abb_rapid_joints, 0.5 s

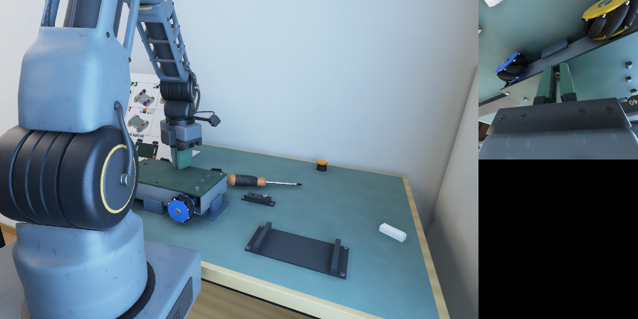R joints -8 22 117 0 41 33, 459 59 83, 2 1 -100, -42 -91 -1, 10. Torso joints 516. Base. Camera -190 -256 362, 91 23 -35, 26 -97 3
MoveAbsJ [-8.3,21.5,116.7,0.3,40.6,33.0], vmax, fine, tool0;
g_MoveTo 9.7;
Set_torso [516.0];
Set_base [0.0,0.0,0.0];

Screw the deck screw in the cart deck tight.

MoveAbsJ [-8.5,21.6,116.6,-0.3,40.7,78.6], vmax, fine, tool0;
g_MoveTo 7.3;
Set_base [0.2,0.0,0.0];
